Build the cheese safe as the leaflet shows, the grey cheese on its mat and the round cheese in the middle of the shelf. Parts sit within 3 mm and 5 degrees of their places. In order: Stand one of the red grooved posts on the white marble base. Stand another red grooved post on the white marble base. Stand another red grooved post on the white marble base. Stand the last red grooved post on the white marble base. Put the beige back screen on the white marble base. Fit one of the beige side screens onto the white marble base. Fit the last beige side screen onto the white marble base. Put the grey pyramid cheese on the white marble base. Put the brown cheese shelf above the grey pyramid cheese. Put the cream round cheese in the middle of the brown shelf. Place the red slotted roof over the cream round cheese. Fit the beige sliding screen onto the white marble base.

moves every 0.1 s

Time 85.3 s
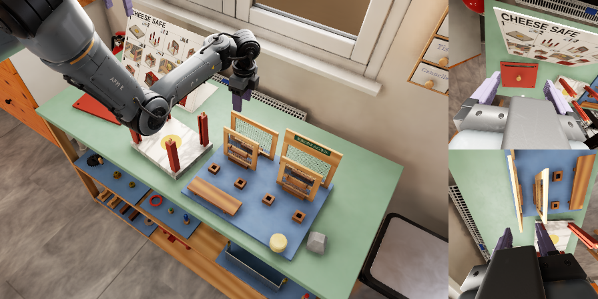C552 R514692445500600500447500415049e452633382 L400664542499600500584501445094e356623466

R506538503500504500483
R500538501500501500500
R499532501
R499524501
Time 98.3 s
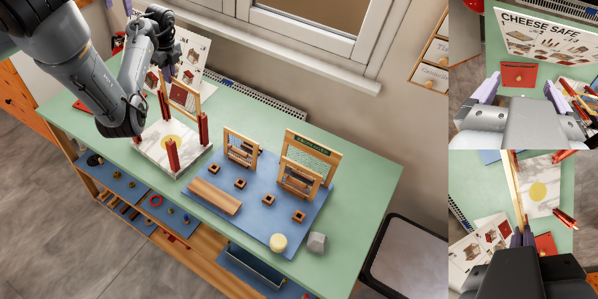C552 R453684466500600500436500423007e440636379 L400664542499600500584501445094e356623466

R500505500
R500505500
R500505500
R500505500
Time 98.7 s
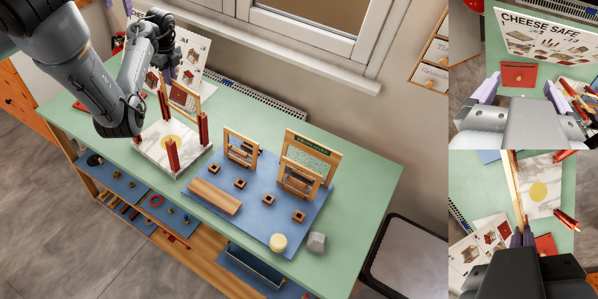C552 R453686466500600500436500423007e439636379 L400664542499600500584501445094e356623466

R500505500
R500505500
R499505500
R499505500
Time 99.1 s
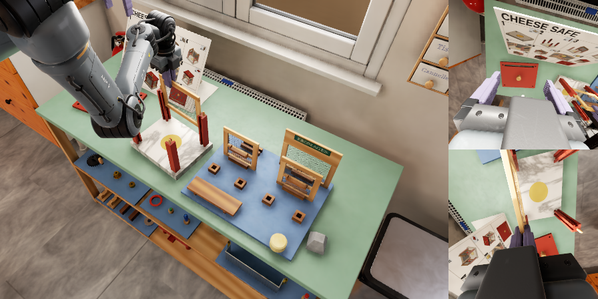C552 R453689466500600500436500423007e438636379 L400664542499600500584501445094e356623466

R500506499
R501506499
R501506500
R500505501
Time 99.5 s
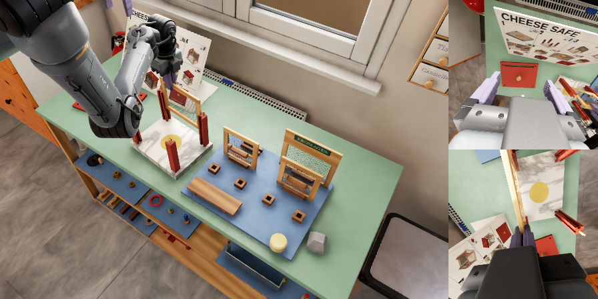C552 R453691466500600500436500423007e437636379 L400664542499600500584501445094e356623466

R500505501
R499505500
R499505500
R500506500
